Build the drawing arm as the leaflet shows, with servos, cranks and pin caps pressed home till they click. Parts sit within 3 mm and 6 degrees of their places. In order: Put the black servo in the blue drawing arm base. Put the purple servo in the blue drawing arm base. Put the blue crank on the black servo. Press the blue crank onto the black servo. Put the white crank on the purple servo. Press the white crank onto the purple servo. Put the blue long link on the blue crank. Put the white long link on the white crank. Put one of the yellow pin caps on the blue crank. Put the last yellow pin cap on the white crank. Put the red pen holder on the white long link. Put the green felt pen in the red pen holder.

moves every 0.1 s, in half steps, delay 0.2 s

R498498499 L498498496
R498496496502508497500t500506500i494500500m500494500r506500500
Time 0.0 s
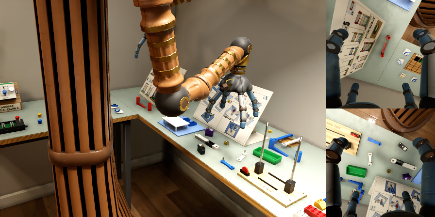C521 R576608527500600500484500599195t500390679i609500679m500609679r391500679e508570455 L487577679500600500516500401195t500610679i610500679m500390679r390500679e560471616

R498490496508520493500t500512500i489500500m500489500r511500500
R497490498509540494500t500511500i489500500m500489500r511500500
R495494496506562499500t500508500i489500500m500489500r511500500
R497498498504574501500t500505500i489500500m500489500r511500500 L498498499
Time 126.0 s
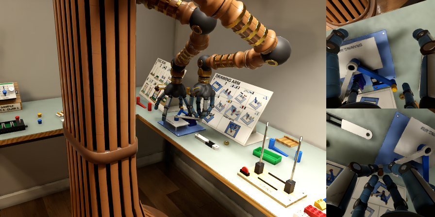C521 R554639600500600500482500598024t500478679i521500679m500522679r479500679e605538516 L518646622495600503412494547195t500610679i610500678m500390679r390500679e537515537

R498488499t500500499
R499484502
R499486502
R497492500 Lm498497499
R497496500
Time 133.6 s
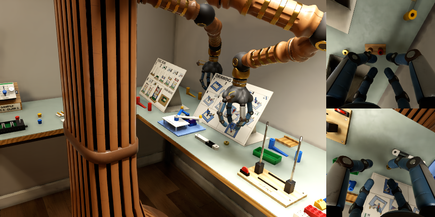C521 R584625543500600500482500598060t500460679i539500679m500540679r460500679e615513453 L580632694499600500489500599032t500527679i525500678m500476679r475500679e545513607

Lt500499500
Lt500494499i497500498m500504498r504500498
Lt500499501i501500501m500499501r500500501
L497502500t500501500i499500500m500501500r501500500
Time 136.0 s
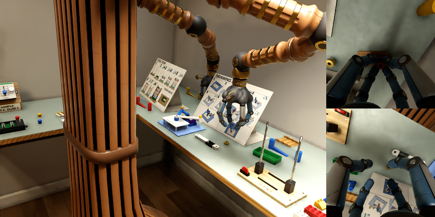C521 R584625543500600500482500598060t500460679i539500679m500540679r460500679e615513453 L580652693500600500488500599017t500518679i518500680m500482679r482500679e539526615

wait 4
L496496499
hold
hold
hold
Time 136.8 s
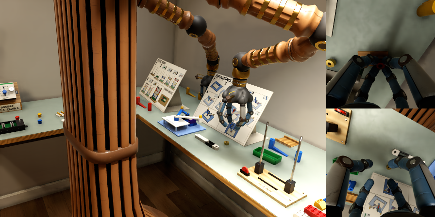C521 R584625543500600500482500598060t500460679i539500679m500540679r460500679e615513453 L580651693500600500488500599017t500518679i518500680m500482679r482500679e539526614

L498480499
L498460499
L498442499
L496430499500498500500
L492408497500494500500e525454471
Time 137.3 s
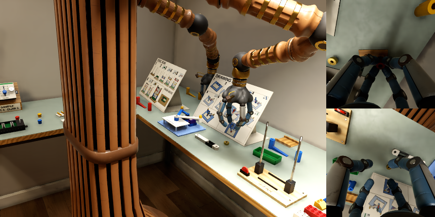C521 R584625543500600500482500598060t500460679i539500679m500540679r460500679e615513453 L581646693500600500488500599017t500518679i518500680m500482679r482500679e542521611

L484390495500492500500
R497498500 L467384490499492502500
L452388484499492502500
L440400467499490502500
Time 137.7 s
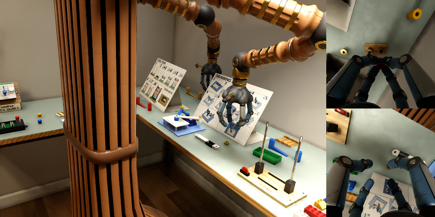C521 R584625543500600500482500598060t500460679i539500679m500540679r460500679e615513453 L578625692501600501483500599017t500518679i518500680m500482679r482500679e549506601

L436410449499488502500
L437426427498488503500
L441444409498488503500
L442464398498488503500
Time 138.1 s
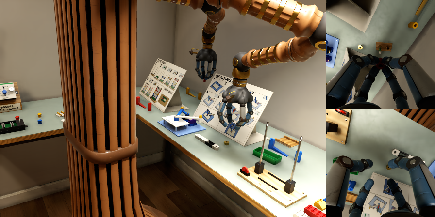C521 R584625543500600500482500598060t500460679i539500679m500540679r460500679e615513453 L566604684502600501476499597017t500518679i518500680m500482679r482500679e553491585

L440480394498488503500
L441500392498486503500
L441518392499486502500
L440528394499488502500e480508411
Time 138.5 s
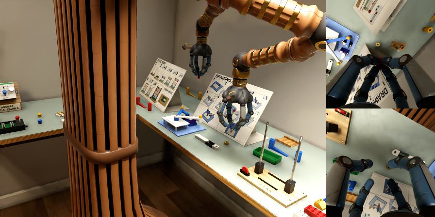C521 R584625543500600500482500598060t500460679i539500679m500540679r460500679e615513453 L553597661502600501467500594017t500518679i518500680m500482679r482500679e551484563

L442530395498488503500
L443534396499488502500
L443538396497488500500
L442546401497488500500
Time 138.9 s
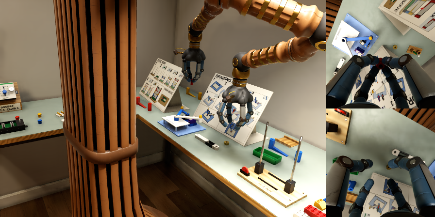C521 R584625543500600500482500598060t500460679i539500679m500540679r460500679e615513453 L541603638501600501457500590017t500518679i518500680m500482679r482500679e546485543

L442554408499490502500
L444564415499492502500
L450570424500492500500
L462570444500494500500
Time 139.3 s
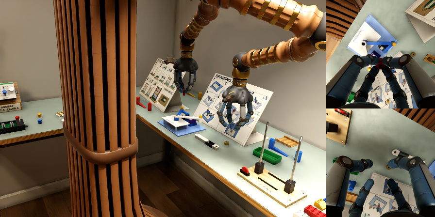C521 R584625543500600500482500598060t500460679i539500679m500540679r460500679e615513453 L529614616501600500450500587017t500518679i518500679m500482679r482500679e538489528

L475562466
L488548483
L495532494
L498514499t500495498i491501495m500508496r508501496
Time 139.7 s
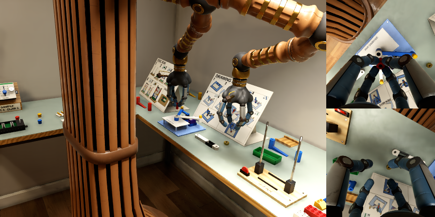C521 R584625543500600500482500598060t500460679i539500679m500540679r460500679e615513453 L522629606501600500447500585017t500518679i518500679m500482679r482500679e534498523

hold
hold
L497500500i491500495m500507496r509500495
L499504502500498500500
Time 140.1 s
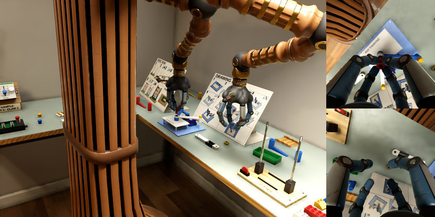C521 R584625543500600500482500598060t500460679i539500679m500540679r460500679e615513453 L522632605501600500447500585017t500518679i518500679m500482679r482500679e534499523

L499508502
L499510502
L497512500
L497510500
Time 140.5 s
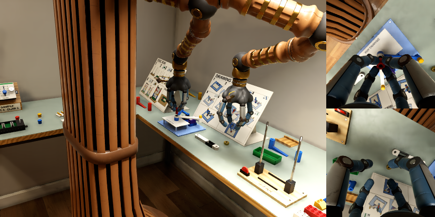C521 R584625543500600500482500598060t500460679i539500679m500540679r460500679e615513453 L522633605500600500446500584017t500518679i518500679m500482678r482500679e534500524

L498508499
L498508499
L497506500
L496504502
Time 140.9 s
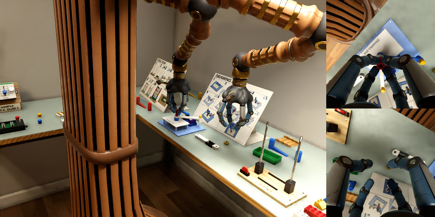C521 R584625543500600500482500598060t500460679i539500679m500540679r460500679e615513453 L522636605500600500446500584017t500518679i518500679m500482678r482500679e534502524

L497506500
L497510500
L497510500
L497510500
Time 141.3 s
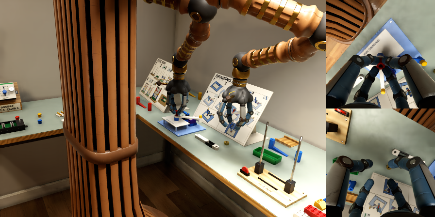C521 R584625543500600500482500598060t500460679i539500679m500540679r460500679e615513453 L522637605500600500446500584017t500518679i518500679m500482678r482500679e534503524

L497508500
L497508500
L497506500
L497504500
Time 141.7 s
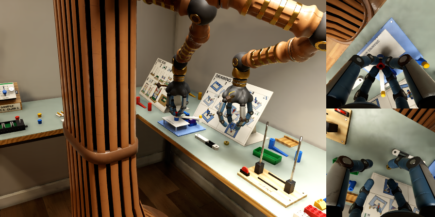C521 R584625543500600500482500598060t500460679i539500679m500540679r460500679e615513453 L522640605500600500446500584017t500518679i518500679m500482678r482500679e534505525

hold
hold
Li492500496
Lt500498498i496500498m500503498r504500498
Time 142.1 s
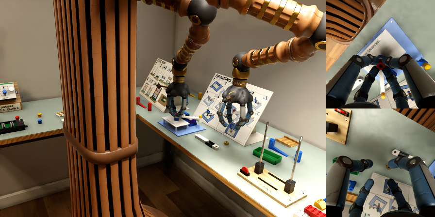C521 R584625543500600500482500598060t500460679i539500679m500540679r460500679e615513453 L522641605500600500446500584017t500518679i518500679m500482678r482500679e534505525

Lt500501500i501500500m500499500r499500500
hold
Lt500502500i501500500m500499500r499500500
Lt500502500i502500500m500498500r498500500
Lt500503500i503500500m500497500r497500500
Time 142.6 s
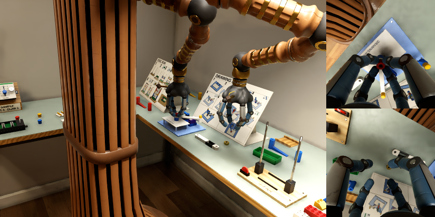C521 R584625543500600500482500598060t500460679i539500679m500540679r460500679e615513453 L522641605500600500446500584020t500520679i520500679m500480679r480500680e534505525

Lt500507500i507500500m500493500r493500500
hold
Lt500503500r496500500
Li502500500
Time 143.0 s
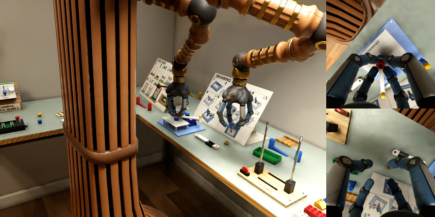C521 R584625543500600500482500598060t500460679i539500679m500540679r460500679e615513453 L522641605500600500446500584030t500526679i524500679m500476679r476500679e534505525

L499486502e496498495
L499466504t500499499i498500499r502500499e486502482
L508442516499502502500t500494499i494500499m500505500r506500499e494488485
L522424534499506502500t500495500
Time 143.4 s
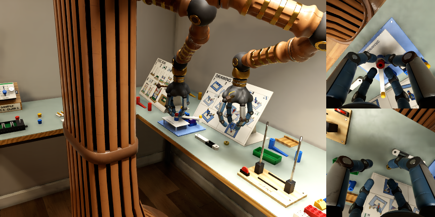C521 R584625543500600500482500598060t500460679i539500679m500540679r460500679e615513453 L522638606500600500446500584034t500527679i527500679m500473679r473500679e532505522

L535418557498508499500t500496500i495500500m500505500r505500500
L546420578498510499500t500499500i499500500m500502500r501500500
L553426588500512500500t500496498i495500497m500506497r505500497
L555430592500514500500t500498500i498500500m500503500r501500500
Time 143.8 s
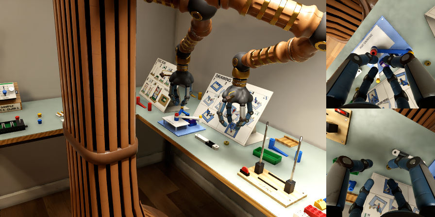C521 R584625543500600500482500598060t500460679i539500679m500540679r460500679e615514453 L530620617500600500451501587024t500522679i521500679m500478679r479500679e537497528

L556436595500514500500t500499499i497500499m500503498r503500499
L556446601500516500500t500497498i494500497m500506497r506500497
L555456605500516500500t500502501i502500501m500498501r498500501e530502586
L555464610500516500500t500499500i499500500m500501500r501500500
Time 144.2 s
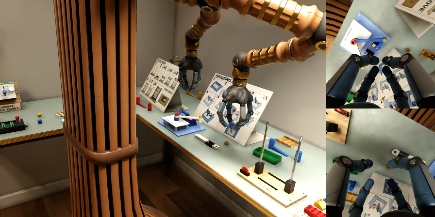C521 R584625543500600500482500598060t500460679i539500679m500540679r460500679e615513453 L542608635500600499460501591017t500519678i518500677m500482677r482500677e546492544

L553478611501516498500t500497499i496500498m500505498r504500498
L552492613501516498500t500493497i491500495m500509495r509500495
L549512613501516498500
L548532612501514498500m500504498
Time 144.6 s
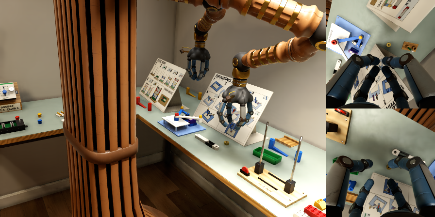C521 R584625543500600500482500598060t500460679i539500679m500540679r460500679e615513453 L555601659499600499471501596011t500517677i514500676m500486676r486500676e551494566

L547556596501512498500t500506503i509499504m500492504r492499504
L549576575502512497500t500503502i504499503m500496503r496499503
L546590542501512496500t500504503i506499504m500494504r493500504
L536598510501508496500i503500502
